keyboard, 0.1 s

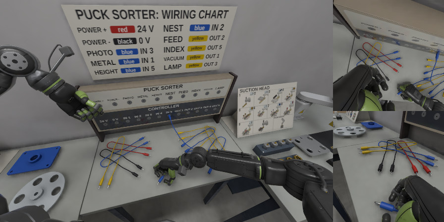R -24 601 212, -32 85 -42, -80 0 60, 13, tips 17 27 107, 17 67 108, 6 43 75, -10 40 66, -21 39 59. L -216 267 302, 84 49 -24, 34 -82 -46, 13, tips 17 -27 107, 17 -67 108, 6 -43 74, -10 -40 66, -22 -39 60. Base. Head 13 40. Camera 598, 0 64 76, 100 0 0

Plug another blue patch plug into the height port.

R> x4 thumb 1 5 0 index 1 -5 0 L> x1
